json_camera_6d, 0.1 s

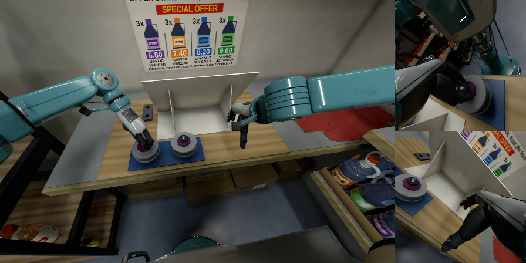R 129 -3 471, 0 66 75, -16 -74 65, 96, tips 15 -12 123, 24 105 125, 6 106 125. L -200 39 522, 1 66 75, -81 -43 39, 25, tips 15 -27 124, 24 -66 125, 6 -67 125. Base. Camera 526, 0 -66 -75
{"right": {"position": [0.129, -0.003, 0.471], "rotation": [-0.988, 0.119, -0.101, -0.156, -0.745, 0.649], "gripper": 0.096, "thumb": [0.015, -0.012, 0.123], "index": [0.024, 0.105, 0.125], "middle": [0.006, 0.106, 0.125]}, "left": {"position": [-0.200, 0.039, 0.522], "rotation": [-0.580, 0.618, -0.531, -0.815, -0.430, 0.389], "gripper": 0.025, "thumb": [0.015, -0.027, 0.124], "index": [0.024, -0.066, 0.125], "middle": [0.006, -0.067, 0.125]}, "base": [0.000, 0.000, 0.000]}

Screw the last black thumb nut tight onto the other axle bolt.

{"right": {"position": [0.129, -0.003, 0.471], "rotation": [-0.988, 0.118, -0.102, -0.156, -0.745, 0.649], "gripper": 0.096, "thumb": [0.015, -0.012, 0.124], "index": [0.024, 0.105, 0.124], "middle": [0.006, 0.106, 0.125]}, "left": {"position": [-0.199, 0.039, 0.521], "rotation": [-0.808, 0.444, -0.387, -0.589, -0.606, 0.535], "gripper": 0.026, "thumb": [0.015, -0.026, 0.124], "index": [0.024, -0.067, 0.125], "middle": [0.006, -0.068, 0.125]}, "base": [0.000, 0.000, 0.000]}
